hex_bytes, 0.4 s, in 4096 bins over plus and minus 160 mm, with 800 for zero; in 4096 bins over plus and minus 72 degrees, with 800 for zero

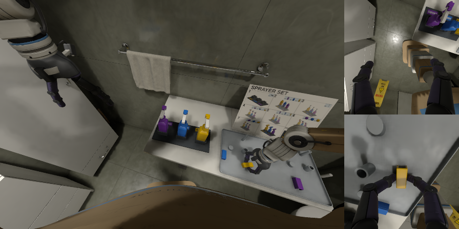R 411 660 161, 0 100 0, 5 0 -100, 19, tips 0 -18 146, 0 17 147. L -268 258 243, 0 100 0, 100 0 3, 126, tips 0 75 146, 0 -74 147. Base. Camera 684, 0 79 61, 100 0 0

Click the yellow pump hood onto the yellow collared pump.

7FD800728800800800FB880085B7D78007807BE800800800800800800000800800800800800800800800800
